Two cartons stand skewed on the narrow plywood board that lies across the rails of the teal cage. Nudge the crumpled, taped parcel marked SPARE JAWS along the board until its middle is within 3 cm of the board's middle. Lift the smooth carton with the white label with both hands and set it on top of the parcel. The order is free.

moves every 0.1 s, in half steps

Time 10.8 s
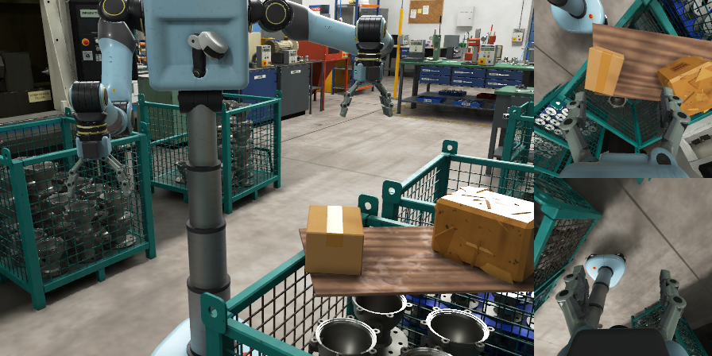C518 R402601518500600500401500486104e392569592 L569565582501600500599499514104e588523658

L500500500500500500460
L494518502500500506460
L484548504499498520460
L477576507500496530460
L472590510500492537460
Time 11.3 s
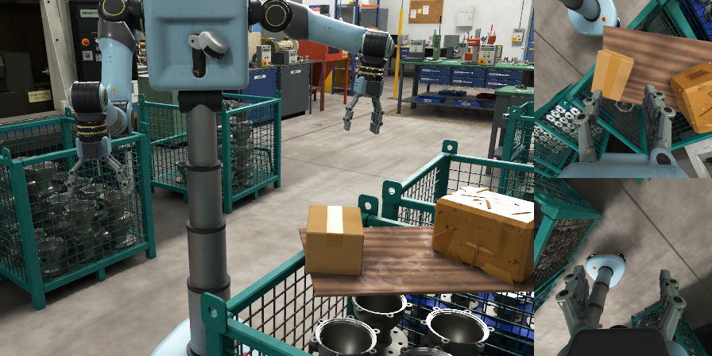C518 R402601518500600500401500486104e392569592 L566577583486599500598514515059e588522661

L467596516497490540500
L468598522495488541500
L467598531493486540500
L466598538492484538500
L467594546489482537500
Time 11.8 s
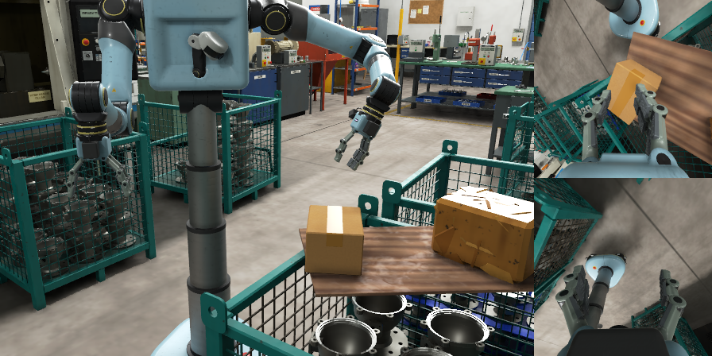C518 R402601518500600500401500486104e392569592 L557603590452587491584549524040e585527670

L467590550488478535500
L465584558488476533500
L463580563487474531500
L462578565485472528500
L461574568485468526500
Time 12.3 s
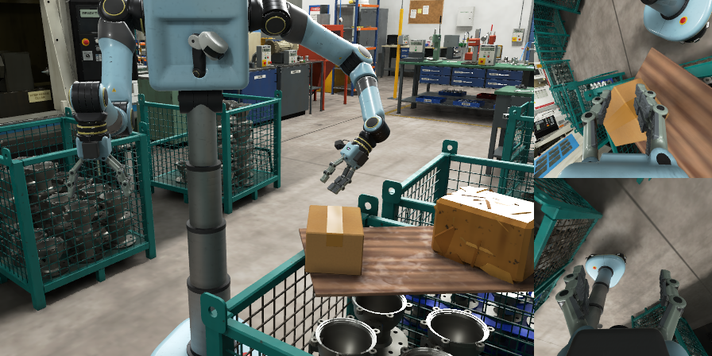C518 R402601518500600500401500486104e392569592 L548623604434570471562572532040e577536685

L460570571485466526500
L459568573486464523500
L458568571485462521500
L457570570484460519500
L464574560483458518500
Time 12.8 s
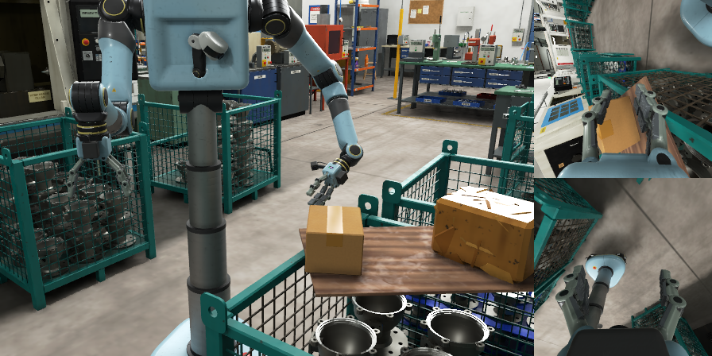C518 R402601518500600500401500486104e392569592 L537642622436549440533587536040e556551703

L476580547482456514500
L497580525481456512500
L520578501480458508500
L535564479481464506500
L545550466486472502500
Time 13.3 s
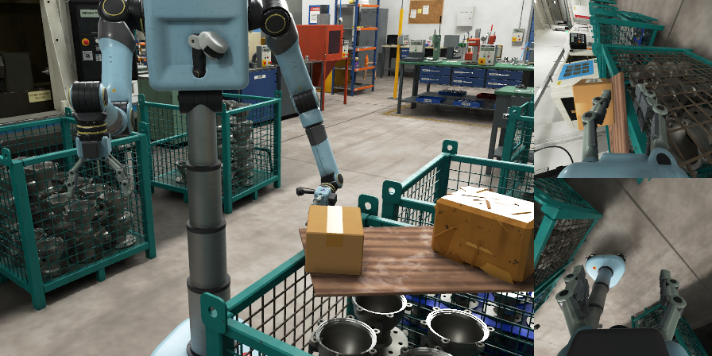C518 R402601518500600500401500486104e392569592 L538662626462527411509596525040e534571693

L538528471491482499500
L520512485
R499498503 L505502496
hold
hold
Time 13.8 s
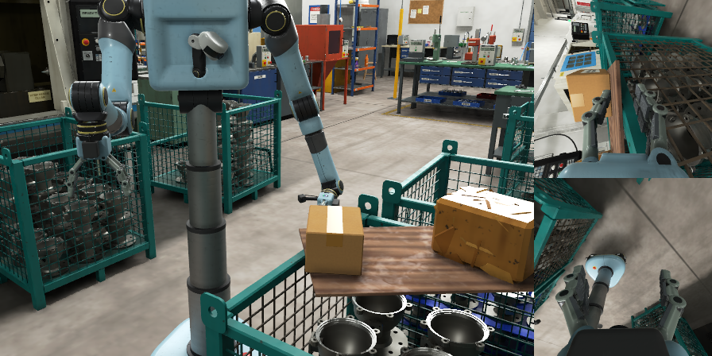C518 R402601518500600500401500486104e392569592 L541665623467525409508597523040e533576682

L497500488500500500500
L490502470498500501500
L482502456496500502500
L479502450496500502492
L481504454
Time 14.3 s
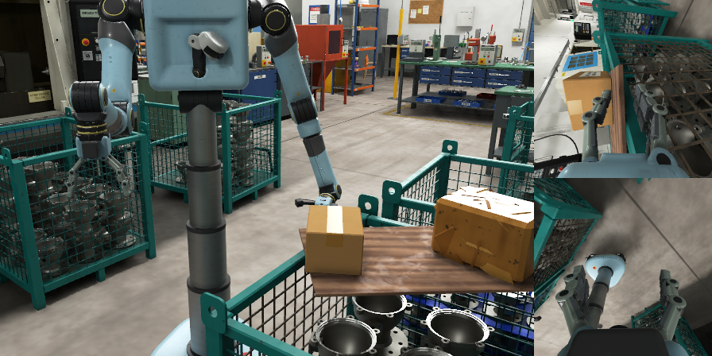C518 R402601518500600500401500486104e392569592 L538665615467523408508597521040e532577678

L484502457498500501500
L489500472
L495500487
hold
L500500500500500500468
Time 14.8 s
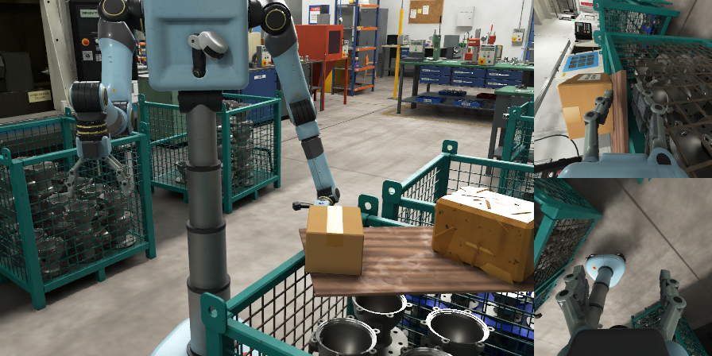C518 R402601518500600500401500486104e392569592 L536666609467522408507598521032e531578676

hold
hold
hold
hold
L502506504
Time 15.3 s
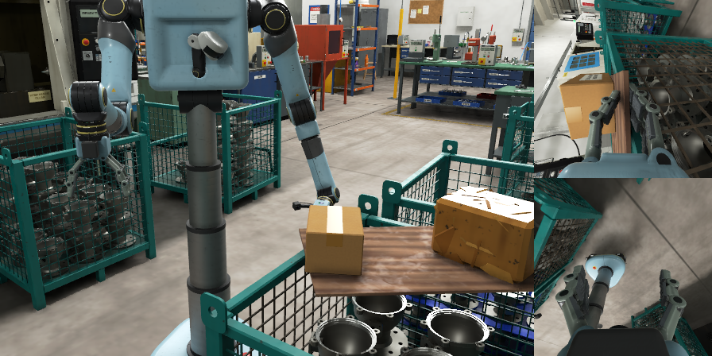C518 R402601518500600500401500486104e392569592 L536665609467521408507598520010e531578676

hold
hold
L488506498
L475506491502502499500
L458506483502504499500
L442504474502506499500
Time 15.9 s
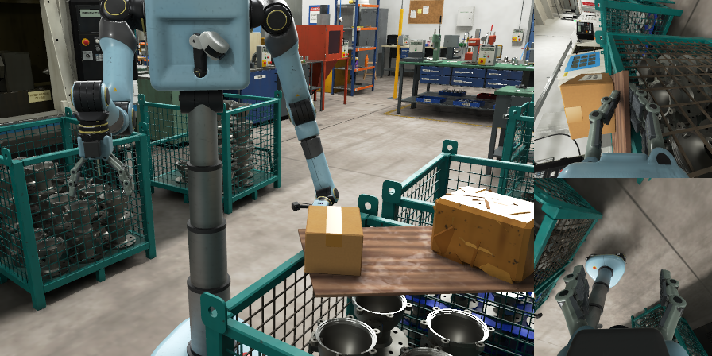C518 R403601519500600500401500486104e392569592 L534665607468520408507598519010e529578677

R495502498 L433504474504508498500
R495502498 L431504474503510501500
R500500500 L433504478502510499500
L433504480502510499500
L432504483503512501500
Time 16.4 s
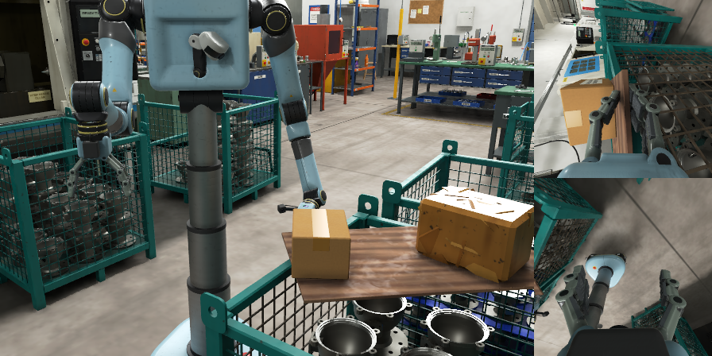C518 R402601518500600500401500486104e392569592 L521665601465521409508598519010e523579680

L432504483
L433504484502510499500
L434504486502510499500
R497500499 L440504490503510501500
L447502492503510501500
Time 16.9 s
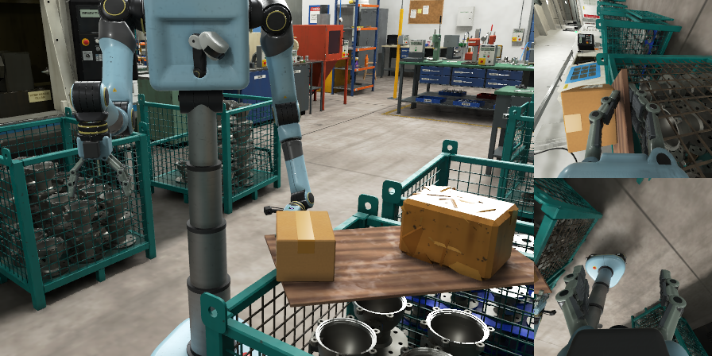C518 R402601518500600500401500486104e392569592 L507665597461521410509598519010e516580680

L464502496
hold
hold
L472502501
L454502499502506499500
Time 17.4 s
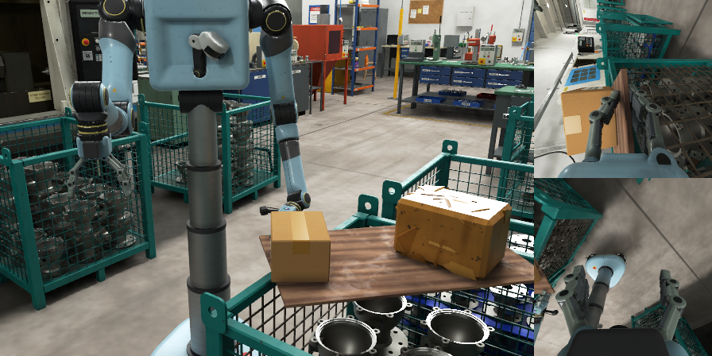C518 R402601518500600500401500486104e392569592 L504665596459521411509598519010e514581680

L435502501500508500500
L429502501501510502500
L425502501501510502500
L423502502
L423502502501510502500
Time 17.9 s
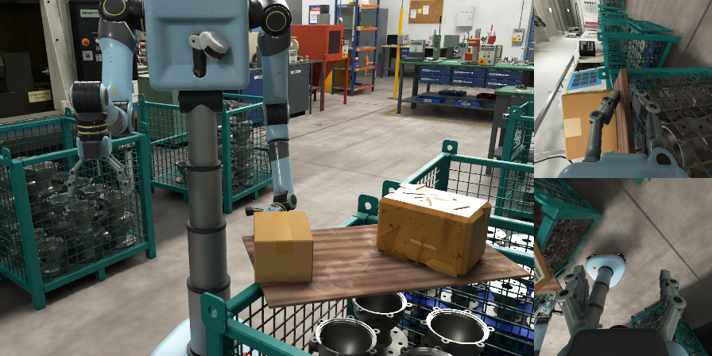C518 R402601518500600500401500486104e392569592 L489665595457520412509598518010e506581680

L421502502
L423502502501510502500
L421502502501510502500
L423502502501510502500
L422502500501510502500
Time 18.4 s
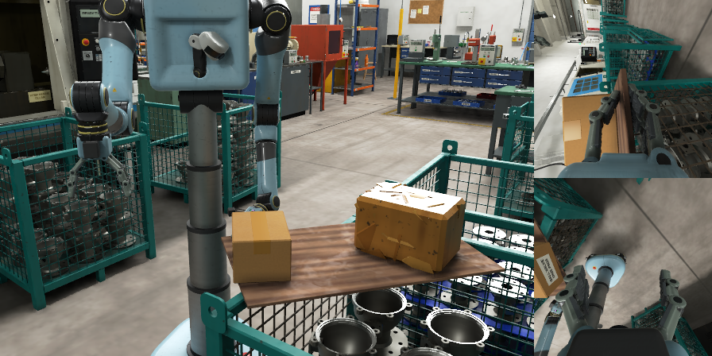C518 R402601518500600500401500486104e392569592 L474665594454519413509598517010e498581678

L426502500
L429502501503510501500
L436502503
L445502503501508502500
L462502503
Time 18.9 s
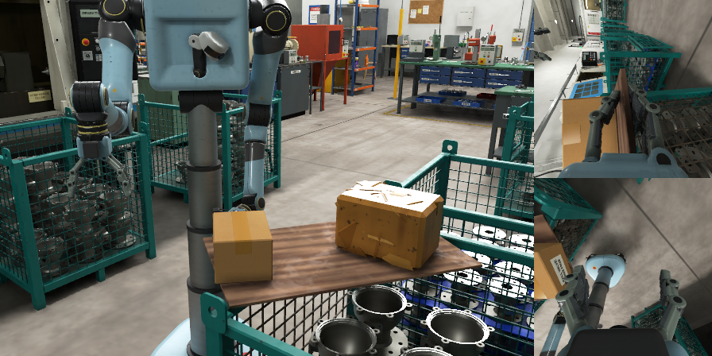C518 R402601518500600500401500486104e392569592 L459664594452518414510598516010e491581676

hold
hold
L488502503502506499530
hold
hold
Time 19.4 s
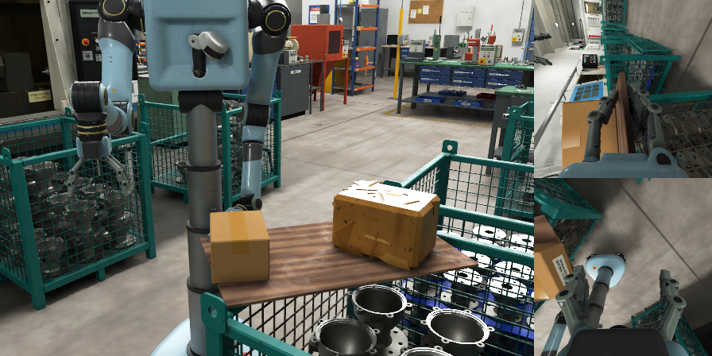C518 R402601518500600500401500486104e392569592 L456665594450519416510598516023e490581675

hold
R501498502 L503500501
hold
R498500501 L503500503
L525498509500496500500
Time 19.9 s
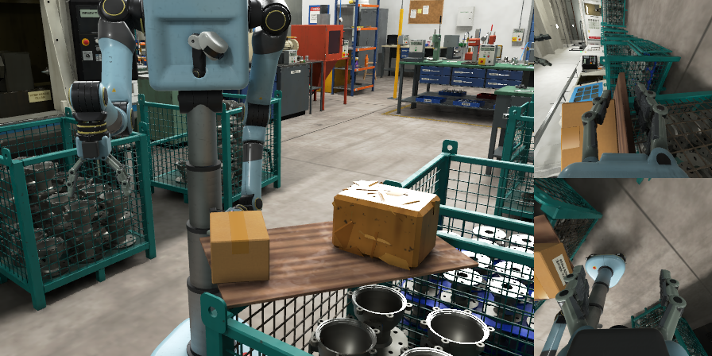C518 R402601518500600500401500486104e392569592 L456665594449519416510598516040e490581675

L551498518500492500500
R503498501 L570498529500490500500
L578496537500490500500
L581496549500492500500
L580494558498492501500
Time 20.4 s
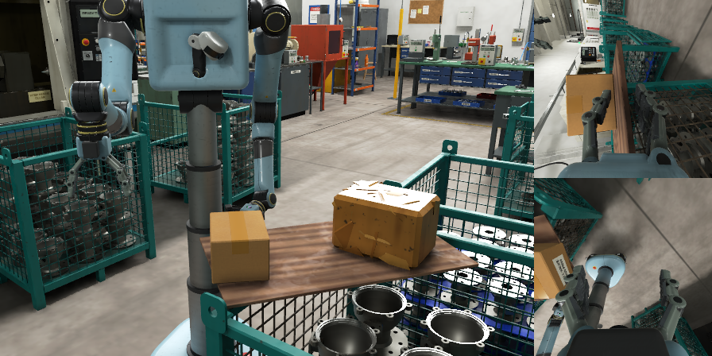C518 R402601518500600500401500486104e392569592 L474664602455520413509598517040e498580684

R500500500 L580494569498494501500
L580492573500494500500
L581490570
L584484563501500502500
L589478554503504501500
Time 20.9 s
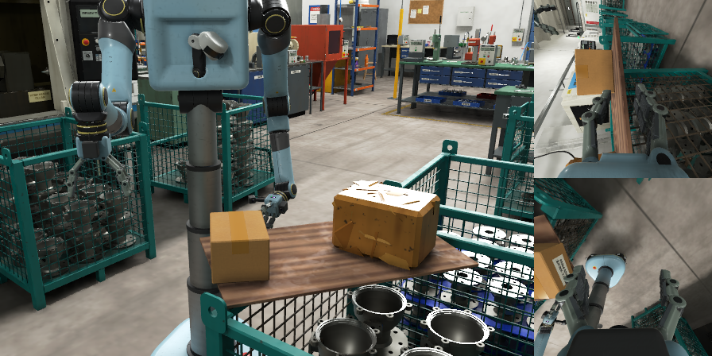C518 R402601518500600500401500486104e392569592 L495662620458520412508598518040e510575695

L595470547504508500540
L596464543507512501540
L596460538509514501540
L595456530509514501540
L596454523511514500540
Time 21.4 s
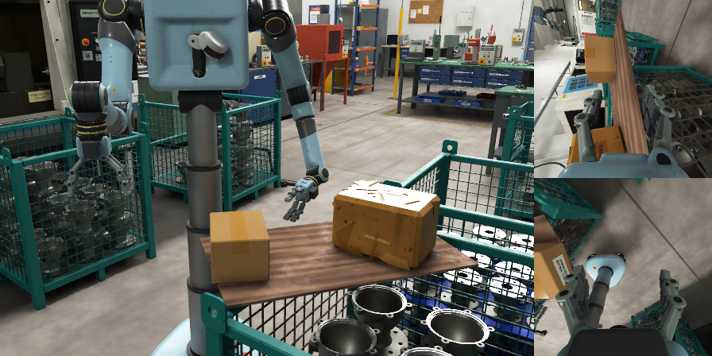C518 R402601518500600500401500486104e392569592 L518654630450526417510597524066e531565705

L598452512510514498531
L598452501510514498500
L597450488509514496500
L596448480509514496500
L594448472509514496500
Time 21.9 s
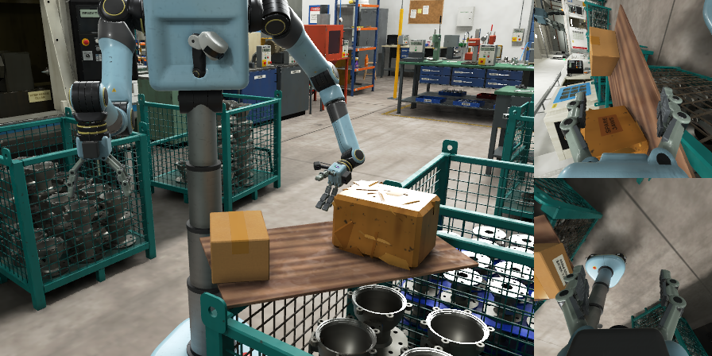C518 R402601518500600500401500486104e392569592 L546640631439536429517593533104e555551704

L592448466508514494500
L590448461510512492500
L588448457511510491500
L588450451511510489500
L586454447512508487500
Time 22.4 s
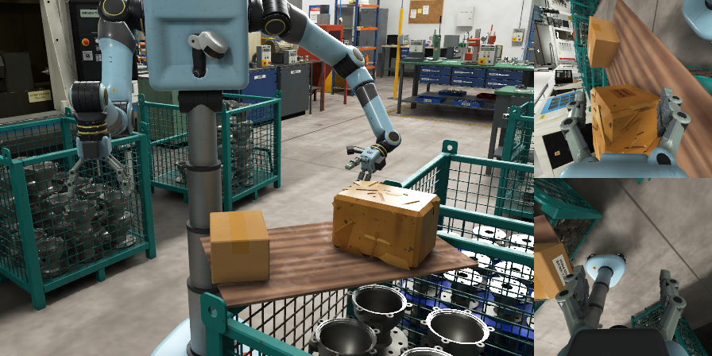C518 R402601518500600500401500486104e392569592 L570627621435547441528588540104e574537692

L583458440510504483500
L581462434509502481500
L577462429509500479500
L569462426506498478500
L556460421502496480500
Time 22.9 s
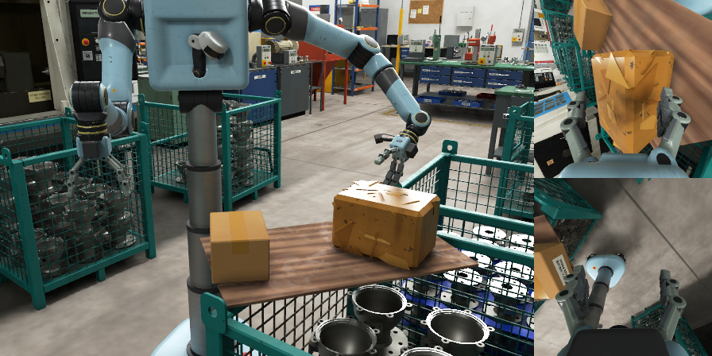C518 R402601518500600500401500486104e392569592 L591616604443563447543578546104e583528679

L541458420501496482500
L526460427498498486500
L513466438495498489500
L506480463
hold
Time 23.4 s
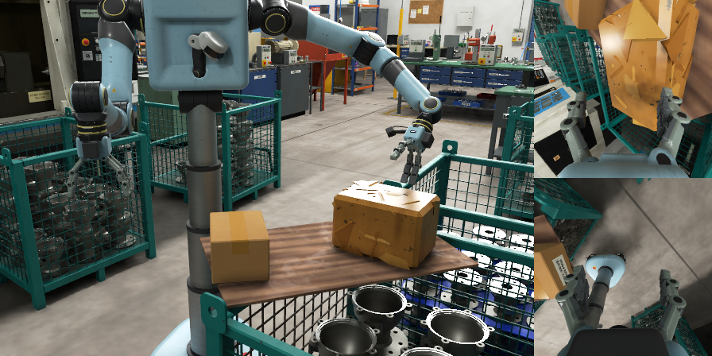C518 R402601518500600500401500486104e392569592 L597607587451569446550573547104e585525673

L500500500
hold
L500504500499498498500
L501526502500492489500
L501552502501486480500
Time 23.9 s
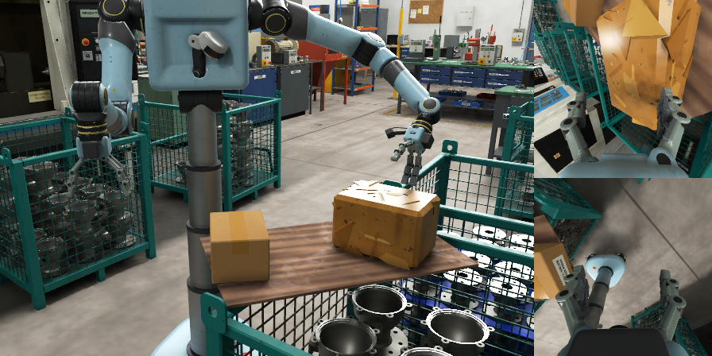C518 R402601518500600500401500486104e392569592 L598608587453569445551572547104e585526674

L500572504503482475500
L502576504502480473500
L503568503501482476500
L503558503501486482500
L500548500
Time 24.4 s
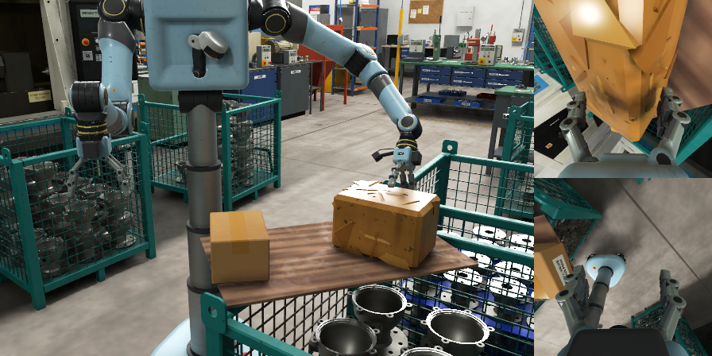C518 R402601518500600500401500486104e392569592 L598626587477577440557560556104e579537679

L498544501
L497540499
L496546500
L496548502
L497546503511500491500
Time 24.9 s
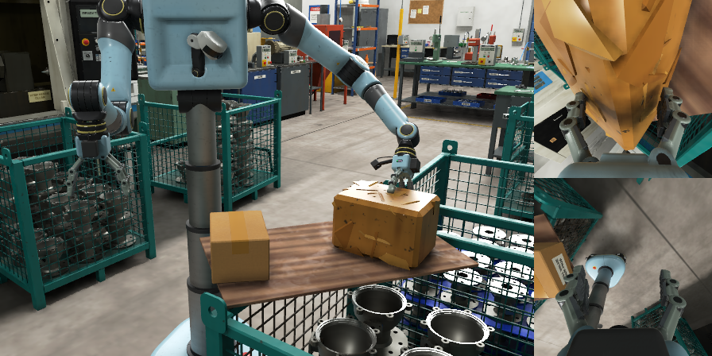C518 R401601519500600500401500486104e392569592 L598631587477574436556564553104e575545677

L505506496501498502500
hold
hold
R500496504 L500500506
hold
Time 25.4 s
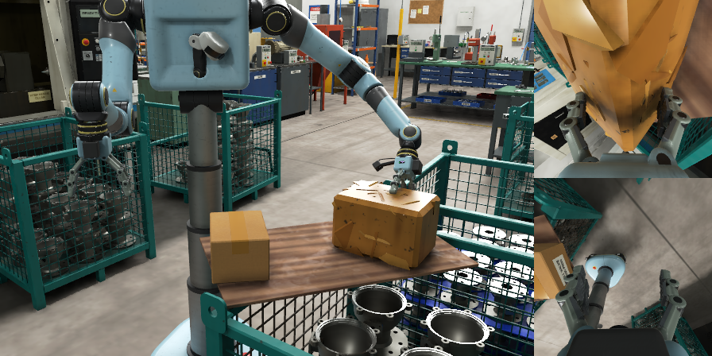C518 R402601518500600500401500486104e392569592 L599631585475571434553567552104e575545677

hold
R502500499 L503502503
L503500503
L503498503
L500500500
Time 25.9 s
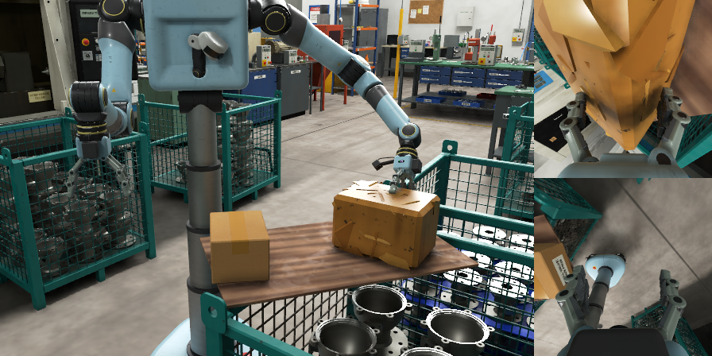C518 R402601518500600500401500486104e392569592 L599631585476573436555564553104e575544677

L494504496
L484510492
L471512482
L456514473
L443516461
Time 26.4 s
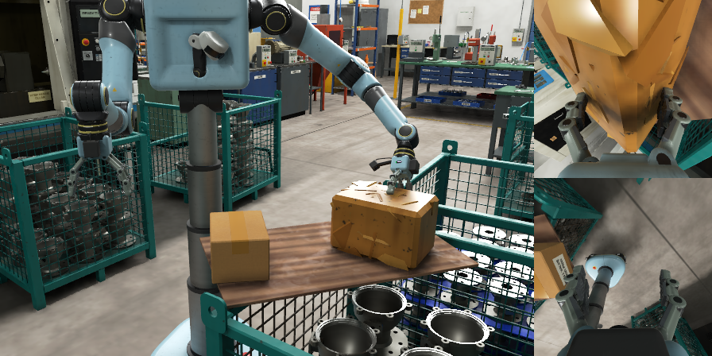C518 R402601519500600500401500486104e392569592 L595631583476572435554565553104e574546677

L437516457
L436516455
L437514457
L438514461
L438516459
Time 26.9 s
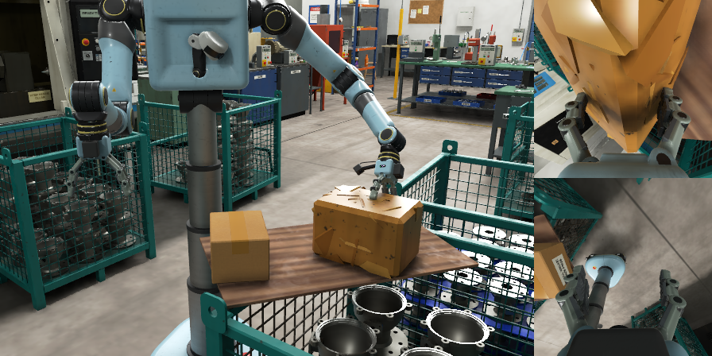C518 R402601519500600500401500486104e392569592 L580631572477573435554565553104e569553675

L438516459
L437516457
L437516457
L437516457
L438516459
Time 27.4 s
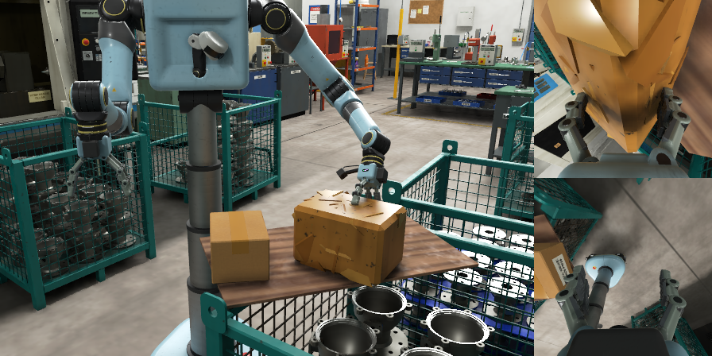C518 R402601519500600500401500486104e392569592 L566631561477573435554565553104e561562671

L440516460
L441516462
L446516464
L452516468
L462516477
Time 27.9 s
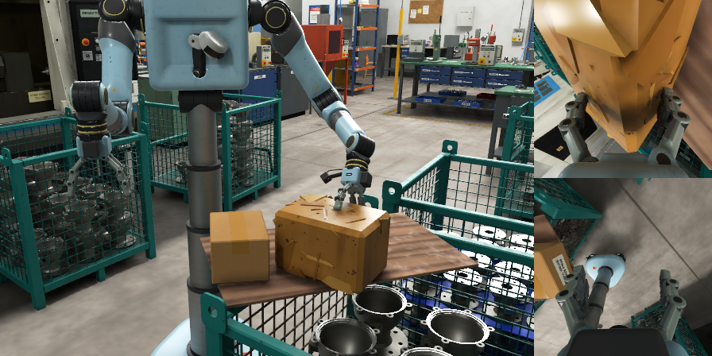C518 R402601519500600500401500486104e392569592 L553631552477573435555565553104e551571665

L477516486
hold
hold
L496516500
R508502494501500497461 L499508503503502497500
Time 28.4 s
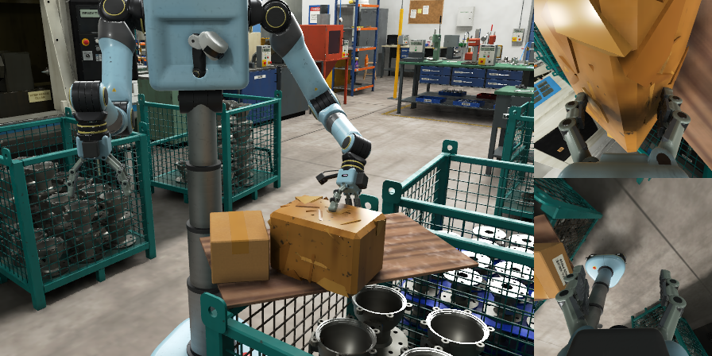C518 R402601519500600500401500486104e392569592 L551631550477572435554565553104e549572664

R530504488502498490500 L508490510
R551506483504498483500 L514470518504502500500
R567504479504498479500 L515450531506500504500
R575504478505498476500 L504448546510496513500
R583502476507498475500 L478458561514492524500
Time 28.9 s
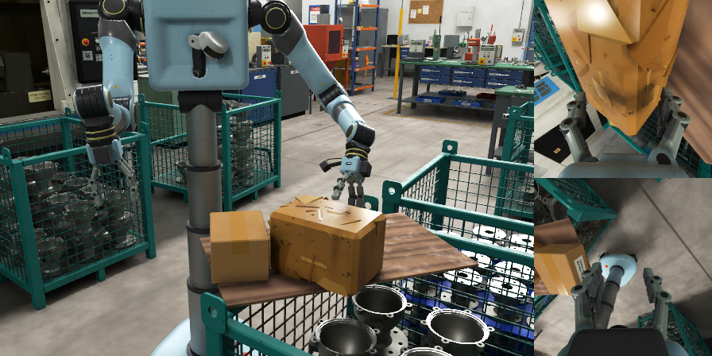C518 R413602515512599504402512485065e396565587 L553624555475574437553564555104e558565670

R588500477506498474500 L451468570519488535500
R589496479508498471500 L430472572522484543500
R590494482507500471500 L418470568524484547460
R592490486508502473500 L410468561522484549460
R592486488510502472500 L408462549522484549460
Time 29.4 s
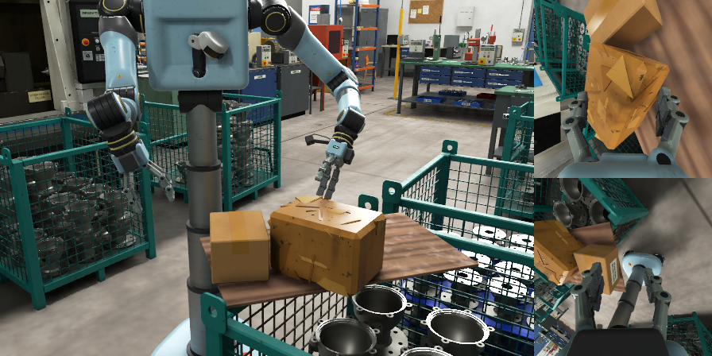C518 R439602509537592512409538487065e403556579 L536614573456572446518566573095e566554682

R593482490509502470500 L408458538521482550460
R590480493510504472500 L408454529519482551460
R590476498511506474500 L410450522517482551460
R589472500511506474500 L410446518517480551460
R588470503511506474500 L413444514517480551460
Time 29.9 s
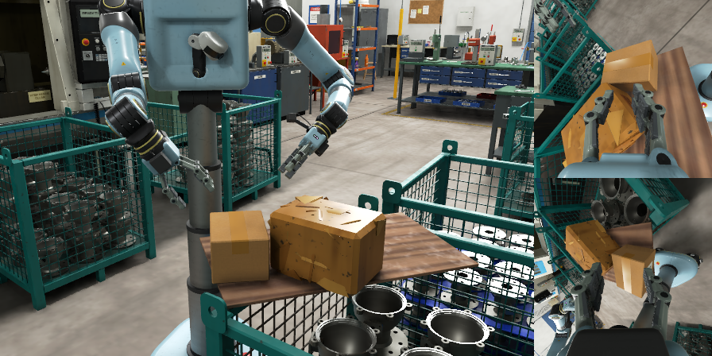C518 R463597508558579520420560495065e409546573 L513603580437557447477552583025e562555688

R582468505512506476500 L415442514516480550500
R576468506512508478500 L418442512514482550500
R570470506511508480500 L420442511515482552500
R559472506510506483500 L425440512515482552500
R543478504507504486500 L429438512517482551500
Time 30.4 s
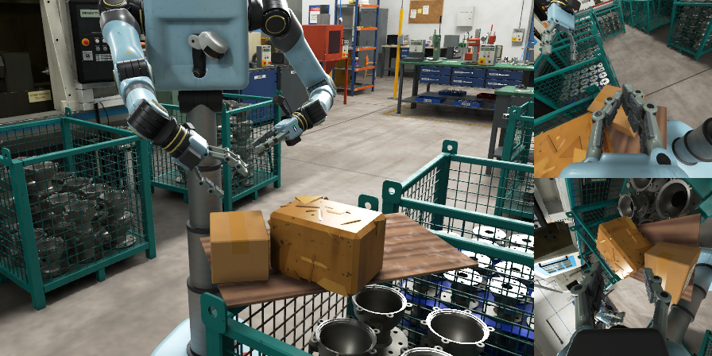C518 R482589509572565524432573506065e414537569 L492588583426533441446523581000e547563696

R522488502 L435436511516482550500
L440438512516484550500
R500498500 L448440511515484548500
L459444510514486544500
L467450509511488537500
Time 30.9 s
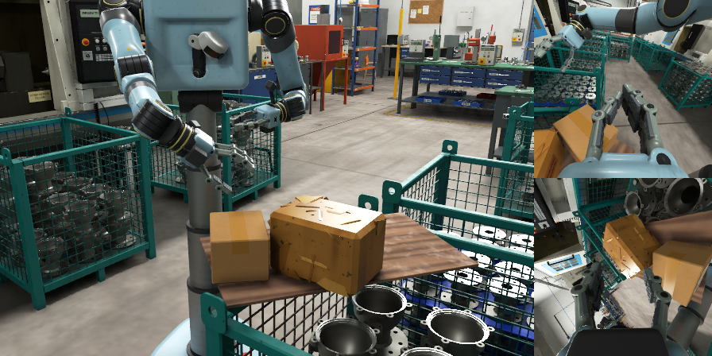C518 R485588509574562524435575508065e415535569 L478574585427512433432488573000e523568704

L477462507507492527500
L488480503504496516500
hold
hold
hold
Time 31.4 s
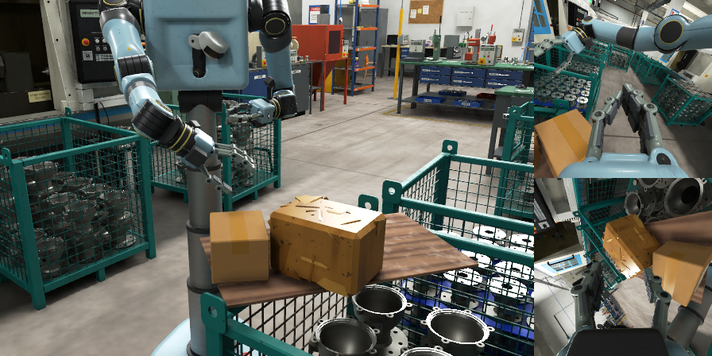C518 R485588509575562524435575508065e415536569 L474568586429504430432474568000e514568707

R500504500 L498504501
R498512501e501514502 L498512501e498510501
R498522501e500530504 L500522500e500524500
R500534500e499542503 L500534500e503536501
R502540499e500542500 L500542500e500542500
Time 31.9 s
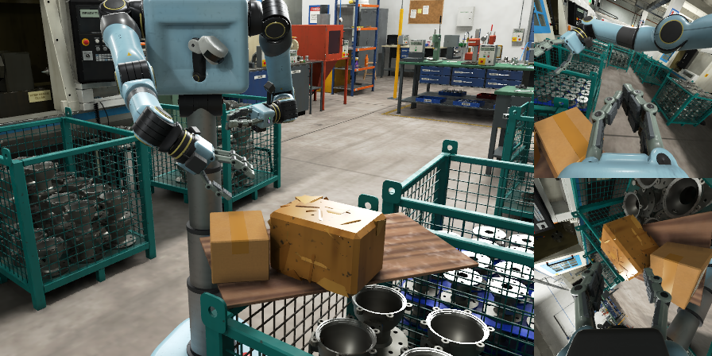C518 R485591509574562524435575508065e415540569 L474571586429504430432474568000e514572707

R500550500e499542498 L500550500e498544501
R500556500e500538496 L500554500e496544502
R500554500e498540496 L501552502e496544502
R500546500e500546500 L501548502e498544501
R500542500e501548502 L500544500e500544500
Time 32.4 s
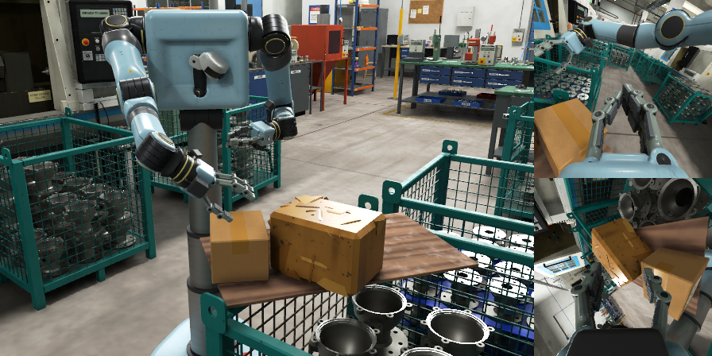C518 R485606509575562524435575508065e415551568 L474586586429504430432474568000e513584707

R500544500e501548502 L500544500e500544500
R500546500e501548502 L500544500e500544500
R500546500e501550502 L500546500e498544501
R500544500e501550502 L500546500e498544501
R500542500e501552502 L499542503e500544500
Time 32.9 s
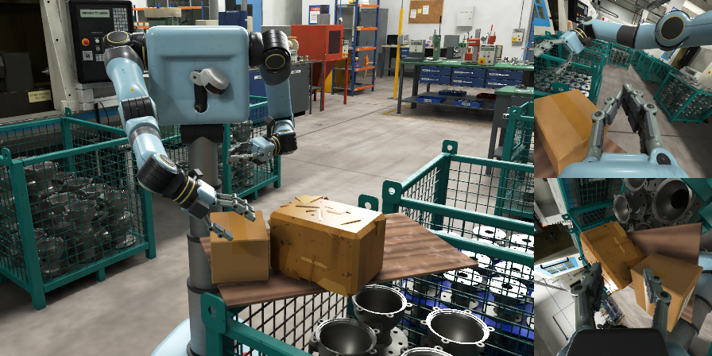C518 R485618509574562524435575508065e415564568 L474598586429504430432474568000e513596707

R500544500e501552502 L501544502e501544502
R500546500e501552502 L500546500e500544500
R500548500e501552502 L500548500e498544501
R500546500e501552502 L500546500e498544501
R498544501e501554502 L500544500e500542500
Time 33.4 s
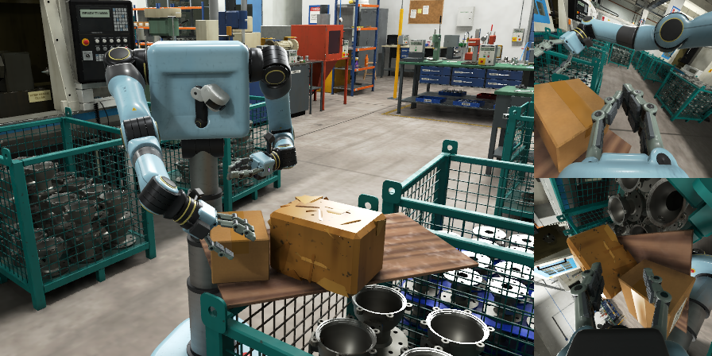C518 R485629509574562524435575508065e415577569 L474609586429504430432474568000e513608707

R500542500e502552504 L500540500e500542500
R500544500e501552502 L500542500e500542500
R500542500e502554504 L500542500e501542502
R500536500e500558506 L501538502e503542501
R501528502e502554506 L499528503e504538500
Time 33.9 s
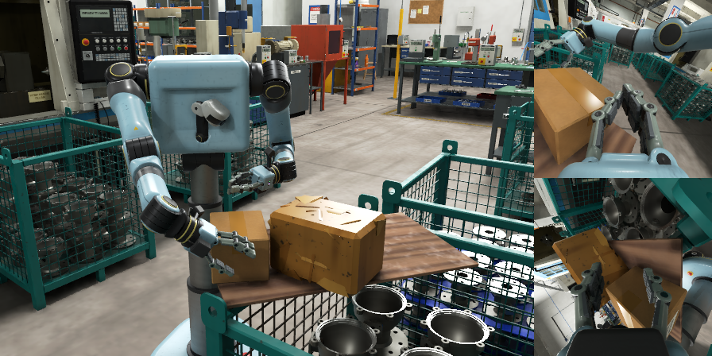C518 R485641509574562524435575508065e415591569 L474621586429504430432474568000e514619707

R500516500e502536504 L498516501e503524501
Re501510502 L500506500
hold
hold
hold
